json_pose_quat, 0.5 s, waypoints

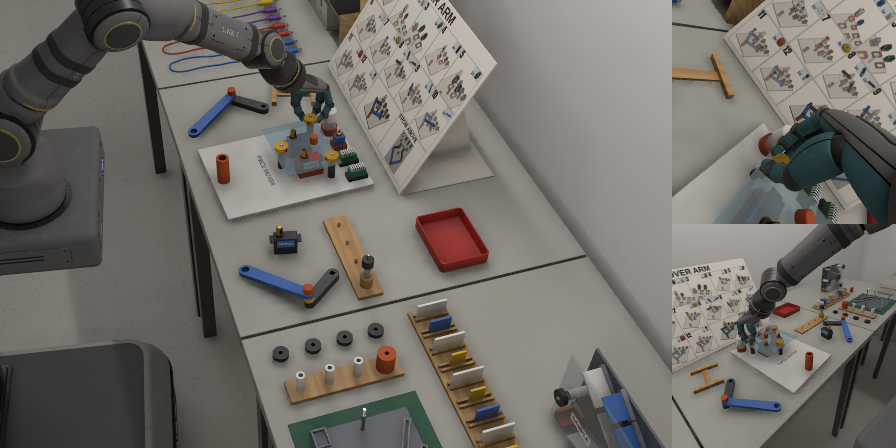R 564 184 62, -1 -1 -100, 93 36 -1, 11, tips 20 29 103, 18 50 105, 3 54 106. Camera 353 -1159 1134, 14 69 -71, 99 -16 4
{"arm": {"position": [0.564, 0.184, 0.062], "rotation": [0.000, -0.567, -0.824, 0.009], "gripper": 0.011, "thumb": [0.020, 0.029, 0.103], "index": [0.018, 0.050, 0.105], "middle": [0.003, 0.054, 0.106]}}

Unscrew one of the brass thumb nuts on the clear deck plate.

{"arm": {"position": [0.565, 0.179, 0.065], "rotation": [-0.002, -0.146, -0.989, 0.003], "gripper": 0.000, "thumb": [0.014, 0.039, 0.100], "index": [0.017, 0.041, 0.102], "middle": [0.004, 0.046, 0.103]}}
